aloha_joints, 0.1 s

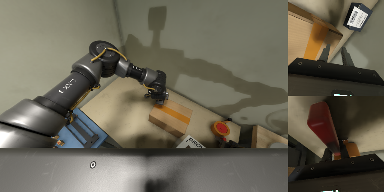R joints 33 75 -130 104 44 -39 -79, 235 -569 26, 51 -24 -83, 43 90 0, 22. L joints 88 -13 -117 89 -52 -29 84, 498 -134 202, 42 -27 -87, 86 -19 47, 36. Torso joints 900. Base. Head 0 56. Camera 120 -2 784, 56 0 -83, 0 -100 0
[1.544, -0.226, -2.036, 1.558, -0.907, -0.505, 1.466, 0.33, 0.580, 1.312, -2.267, 1.811, 0.773, -0.685, -1.376, 0.20, 0.900, 0.000, 0.000, 0.000, 0.001, 0.977]

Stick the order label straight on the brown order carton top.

[1.524, -0.130, -2.123, 1.623, -0.757, -0.725, 1.278, 0.33, 0.577, 1.308, -2.268, 1.812, 0.781, -0.690, -1.379, 0.00, 0.900, 0.000, 0.000, 0.000, 0.004, 0.978]
